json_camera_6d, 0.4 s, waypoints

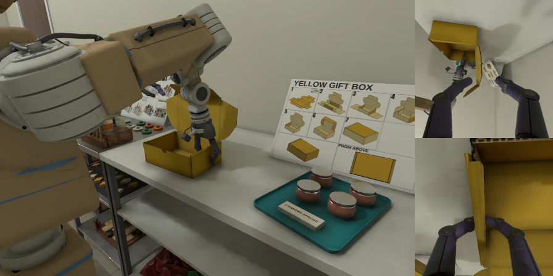R 5 72 835, 17 87 46, -74 -20 64, 4, tips 0 -13 145, 0 7 143. L -205 -180 1022, 76 60 -25, 48 -25 84, 43, tips 0 30 146, 0 -30 147. Base. Camera 1178, -3 -94 -33
{"right": {"position": [0.005, 0.072, 0.835], "rotation": [-0.653, 0.453, -0.607, -0.738, -0.199, 0.645], "gripper": 0.004, "thumb": [0.000, -0.013, 0.145], "index": [0.000, 0.007, 0.143]}, "left": {"position": [-0.205, -0.180, 1.022], "rotation": [-0.449, 0.757, 0.475, 0.475, -0.248, 0.844], "gripper": 0.043, "thumb": [0.000, 0.030, 0.146], "index": [0.000, -0.030, 0.147]}, "base": [0.000, 0.000, 0.000]}

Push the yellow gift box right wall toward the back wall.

{"right": {"position": [0.005, 0.072, 0.835], "rotation": [-0.656, 0.456, -0.602, -0.735, -0.205, 0.646], "gripper": 0.000, "thumb": [0.000, 0.002, 0.138], "index": [0.000, -0.012, 0.132]}, "left": {"position": [-0.205, -0.181, 1.021], "rotation": [-0.448, 0.757, 0.476, 0.475, -0.249, 0.844], "gripper": 0.043, "thumb": [0.000, 0.029, 0.146], "index": [0.000, -0.030, 0.147]}, "base": [0.024, 0.000, 0.000]}
